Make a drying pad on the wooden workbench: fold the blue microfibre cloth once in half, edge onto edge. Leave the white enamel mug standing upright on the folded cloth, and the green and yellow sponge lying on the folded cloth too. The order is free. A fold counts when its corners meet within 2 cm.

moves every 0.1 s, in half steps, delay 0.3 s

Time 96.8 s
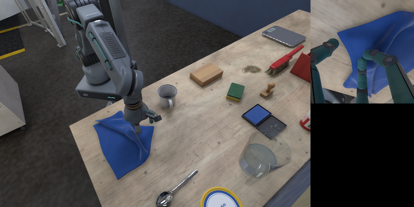C550 R474652346500600500417500444034t500444648i509505647m492505647e434560407

R497498501
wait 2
R499506497500494500500
R502516496500488500500
R502528496
R501532498
R499534502
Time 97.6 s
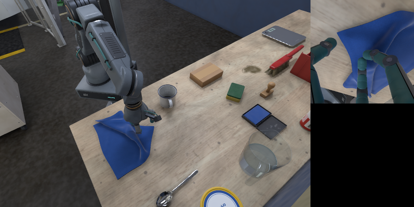C550 R474652346500600500417500444037t500440646i509505647m492505647e434560407

R499532502
R499526502
R500520500
R500514500
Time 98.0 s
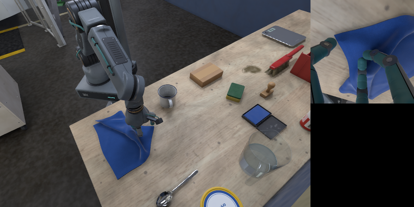C550 R475657345500600500420500440037t500440646i509505647m492505647e436562405

R499510502
hold
hold
hold
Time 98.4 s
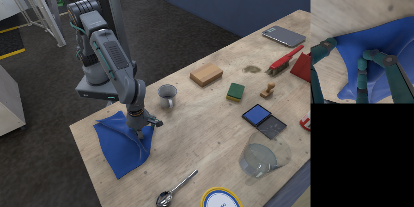C550 R475661345500600500420500440037t500440646i509505647m492505647e436563404

Rt500513500
Rt500516500
Rt500515500
Rt500512500
Rt500511500
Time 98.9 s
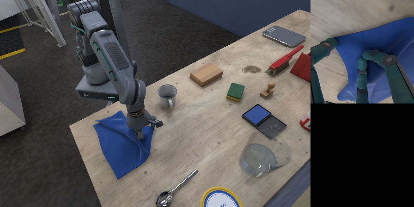C550 R475662345500600500420500440036t500440646i508505647m492505647e437563404

Rt500509500
hold
hold
hold
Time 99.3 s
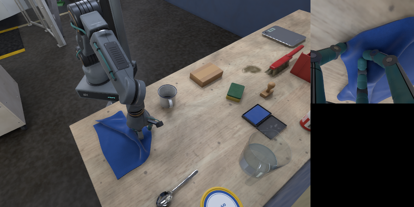C550 R475662345500600500420500440023t500461647i508505647m492505647e437563404

Rt500508501
Rt500505502
Rt500505502
Rt500505502
hold
